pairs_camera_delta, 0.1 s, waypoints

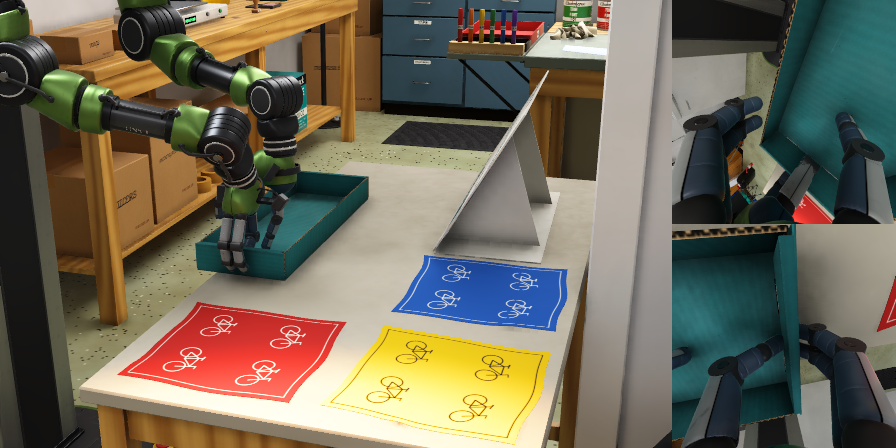R -162 67 1612, -3 98 20, -33 17 -93, 3, tips 0 -6 140, 12 14 144, -12 14 143. L -179 -7 1701, -58 78 23, 81 58 10, 83, tips 0 69 148, 12 -31 146, -12 -31 147. Base. Camera 621, -1 -94 -34

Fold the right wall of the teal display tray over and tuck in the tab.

R: position x=+0 y=+8 z=+1 rotation rx=+0.8 ry=-0.1 rz=+0.1 grip=-3 thumb thumb_x=+0 thumb_y=+19 thumb_z=-11 index index_x=+0 index_y=-17 index_z=-7 middle middle_x=+0 middle_y=-16 middle_z=-6 | L: position x=-2 y=+6 z=+2 rotation rx=-0.1 ry=-0.9 rz=+2.1 grip=+4 thumb thumb_x=+0 thumb_y=+5 thumb_z=-2 index index_x=+0 index_y=+0 index_z=+0 middle middle_x=+0 middle_y=+0 middle_z=+0 | base forward=+0 left=+0 turn_left=+0.0
